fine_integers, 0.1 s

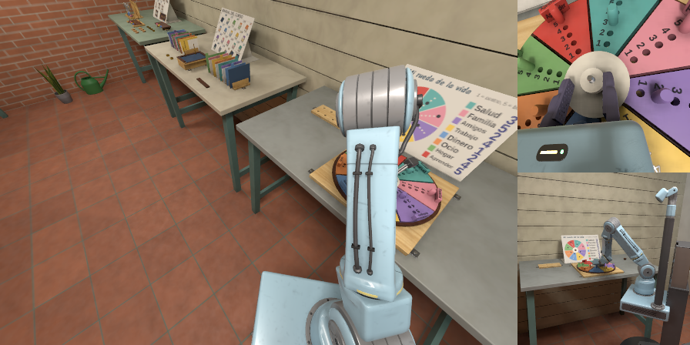R 525 -188 902, 64 -59 -50, -68 -73 0, 44. Base. Camera 17 197 1448, 64 11 -76, 16 -99 0
52532,-18791,90240,22734,-8906,13214,4359,0,0,0

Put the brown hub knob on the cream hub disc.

52532,-18790,92639,22732,-8889,13211,4359,3,3,-2
